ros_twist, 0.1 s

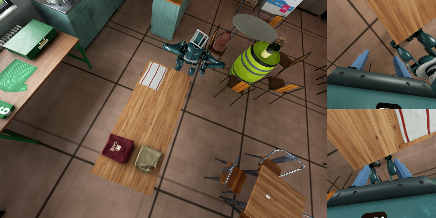R 365 -150 1050, 1 0 -100, -21 -98 -1, 69. L 398 201 1051, 0 0 -100, -79 -62 0, 70. Base. Camera 1831 -124 2724, -37 1 -93, -35 93 15

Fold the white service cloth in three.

right_twist: {linear: {x: 0.000, y: 0.000, z: 0.000}, angular: {x: 0.00, y: 0.00, z: 0.00}}
right_gripper: {position: 0.069}
left_twist: {linear: {x: 0.000, y: 0.000, z: 0.000}, angular: {x: 0.00, y: 0.00, z: 0.00}}
left_gripper: {position: 0.070}
cmd_vel: {linear: {x: 0.002, y: -0.044}, angular: {z: 0.00}}
